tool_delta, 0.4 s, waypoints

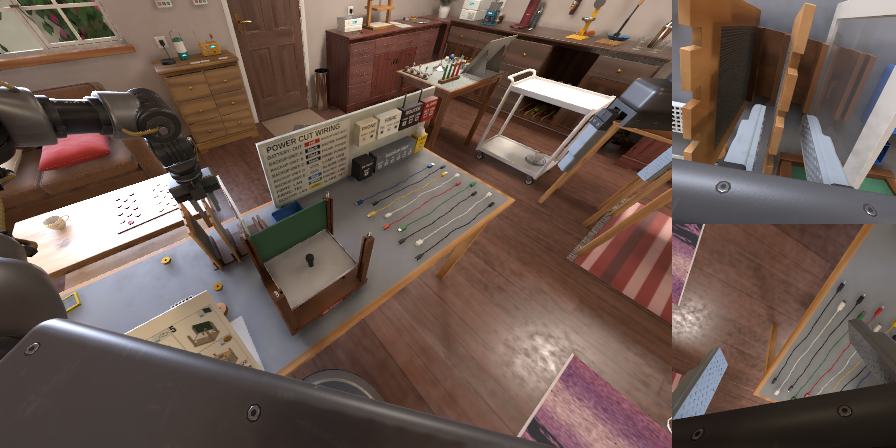R 450 223 309, 0 100 0, -98 0 21, 110. L -381 491 466, 0 100 -1, 82 1 57, 34. Base. Head 12 50. Camera 1456, 0 77 64, 100 0 0

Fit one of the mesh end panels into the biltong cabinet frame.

R500500500 L500501501500500500466 B500500500
